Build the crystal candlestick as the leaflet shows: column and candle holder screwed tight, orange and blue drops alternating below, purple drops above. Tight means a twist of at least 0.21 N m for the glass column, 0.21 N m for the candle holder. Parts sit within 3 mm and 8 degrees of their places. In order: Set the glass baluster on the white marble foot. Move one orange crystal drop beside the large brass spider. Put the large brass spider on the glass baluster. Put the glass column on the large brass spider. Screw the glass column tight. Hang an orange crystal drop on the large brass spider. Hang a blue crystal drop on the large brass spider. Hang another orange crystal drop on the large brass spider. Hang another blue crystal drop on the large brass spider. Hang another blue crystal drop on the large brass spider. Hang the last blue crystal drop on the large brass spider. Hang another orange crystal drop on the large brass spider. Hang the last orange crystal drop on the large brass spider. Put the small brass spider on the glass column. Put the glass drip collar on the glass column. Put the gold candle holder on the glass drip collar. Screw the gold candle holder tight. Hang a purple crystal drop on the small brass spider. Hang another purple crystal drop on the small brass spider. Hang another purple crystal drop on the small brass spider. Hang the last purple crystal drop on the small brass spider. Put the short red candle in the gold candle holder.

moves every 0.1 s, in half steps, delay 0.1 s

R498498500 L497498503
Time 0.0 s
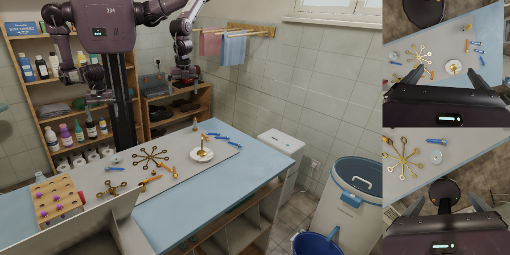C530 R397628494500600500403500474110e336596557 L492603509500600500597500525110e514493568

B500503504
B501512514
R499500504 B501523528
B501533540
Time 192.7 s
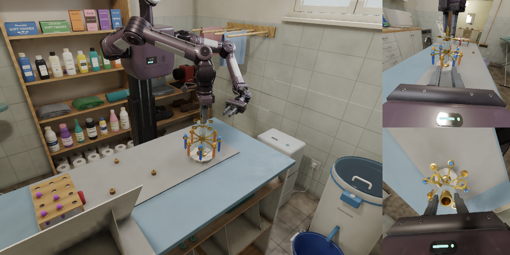C530 R515625484500600499473500596039e444532505 L549639527440516421420500560025e559574638

R494500499502434500500
hold
R496498501500498500500
hold
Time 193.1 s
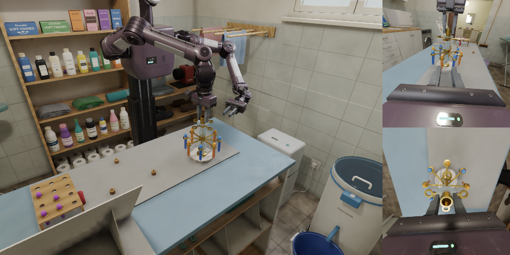C530 R515625483500600500429500571029e444532505 L549639527440516421420500560025e559574638

hold
R496498501500508500500
R498500500500550500500
R498500500498594500500
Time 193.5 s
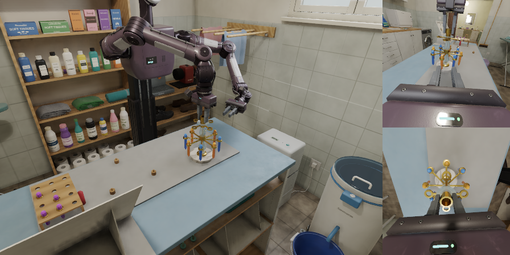C530 R515625483500600500435500576029e444532505 L549639527440516421420500560025e559574638

R498500500498610500500
R496502501500614500500
R496500501500616500500e505520497
R498500500498616500500e507508505
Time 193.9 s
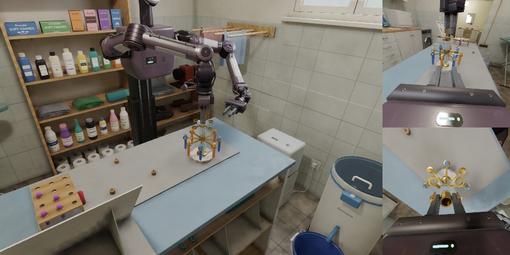C530 R514625484499600500513500599029e443538502 L549639527440516421420500560025e559574638

R498500500498616500500e507508505
R498500498498616500500e510508506
R498500498498616500500e508504506
R498500498498616500500e510502508
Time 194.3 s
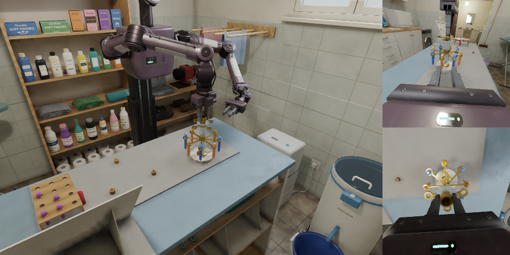C530 R515625484499600501585500552029e444538502 L549639527440516421420500560025e559574638

R496500499498616500500e510502508
R496500499498616500500e510502508
R495498497498616502500e512504509
R495498497498616502500e512508508
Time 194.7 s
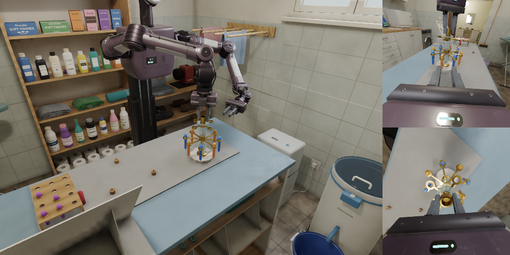C530 R515625484500600501595501467029e443538502 L549639527440516421420500560025e559574638

R496498499498616502500e510506508
R494498499500616500500e510500508
R494500499500616500500e510500508
R494500499500616502500e507510505
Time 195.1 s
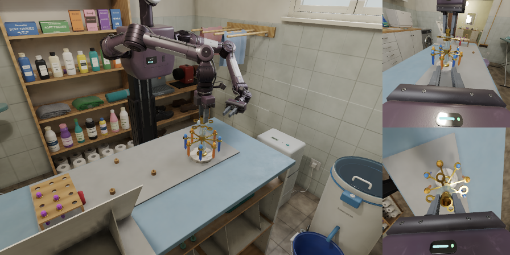C530 R515625484500600501534501406029e444538502 L549639527440516421420500560025e559574638

R494500499500614502500e507510505
R494500499500614502500e508506506
R494500499500614502500e510504508
R494498499500606500500
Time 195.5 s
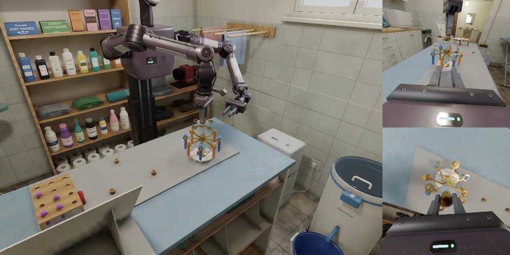C530 R515625484500600501449501414029e444538502 L549639527440516421420500560025e559574638

R496498501500566500500
R496498501500524500500
hold
hold
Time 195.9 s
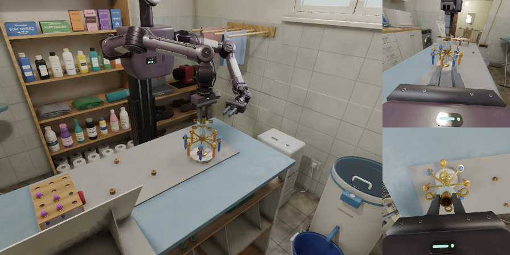C530 R515625483500600500419500442029e444540501 L549639527440516421420500560025e559574638

R496498501500498500515
R496498501500498500509
hold
hold
hold
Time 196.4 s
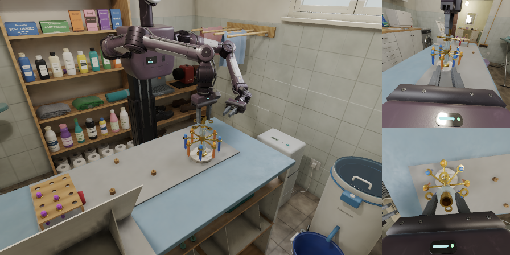C530 R515625483500600500419500441044e444540502 L549639527440516421420500560025e559574638

hold
R494500501500492500500
R495500503500452500500e509488512
R495498503500408500500
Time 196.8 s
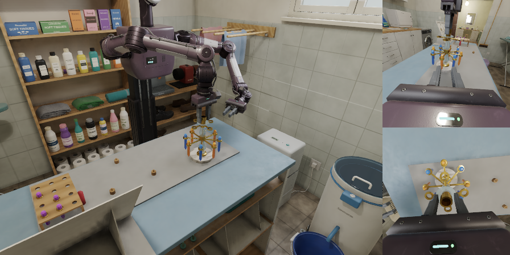C530 R515625483500600501424500435038e444540502 L549639527440516421420500560025e559574638

R495498503500388500500
R494500501500386500500
R496500501502386500500
R496498501502386500500e508496510
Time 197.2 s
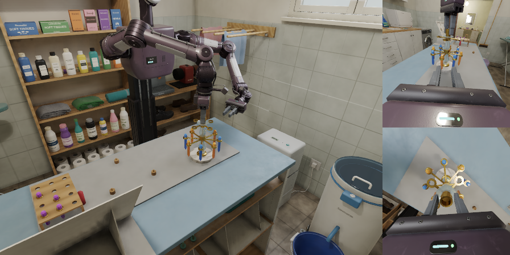C530 R515625484499600501498501400038e444535504 L549639527440516421420500560025e559574638

R494498501500386498500e507504503
R494498499500386498500e504504501
R496498499500386500500e505504505
R496498501500384500500e509508504
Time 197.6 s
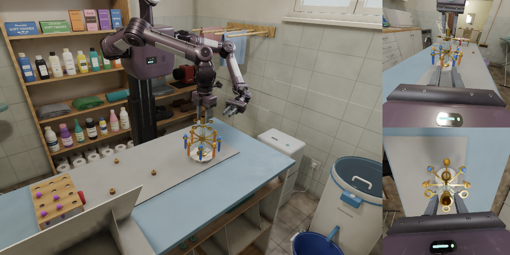C530 R515625484499600501576501435038e444533505 L549639527440516421420500560025e559574638

R498498500500386500500e507510503
R498498500502386500500e505504505
R496498501502384500500e505502505
R496498501500386498500e505502503
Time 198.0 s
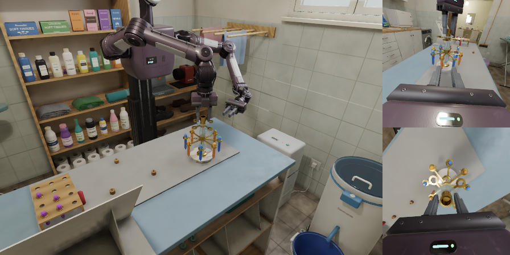C530 R515625484499600501598501518038e444533505 L549639527440516421420500560025e559574638

R494500499500386498500e504506501
R494500501500386500500e504508501
R494500501500386500500e507506503
R496500501500384500500e507504505
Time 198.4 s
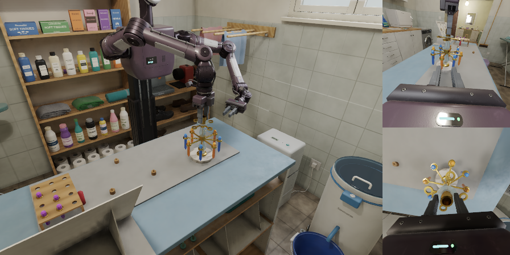C530 R515625484499600500549501587038e444533505 L549639527440516421420500560025e559574638

R496498501500386500500e508502506
R497496503502386500500e508502506
R496498501502386500500e507504505
R496500499500394498477e507506503
